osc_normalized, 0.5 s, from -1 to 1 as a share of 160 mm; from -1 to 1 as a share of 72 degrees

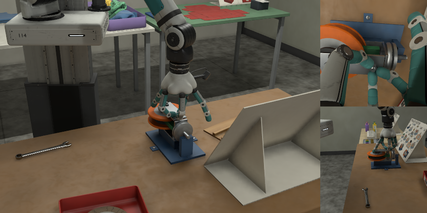R 405 469 114, 0 0 -100, 89 -46 0, 12, tips 0 -13 133, 89 -29 145, 6 13 133, -10 11 132, -99 -32 140. Camera 1439 380 664, -89 3 -45, 3 100 1

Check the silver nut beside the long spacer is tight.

[0.001, 0.004, 0.078, 0.000, 0.000, 0.000, 0.66, 0.000, -0.053, 0.001, 0.125, -0.043, -0.082, 0.036, 0.034, -0.002, -0.020, 0.039, -0.001, -0.074, -0.025, -0.061]
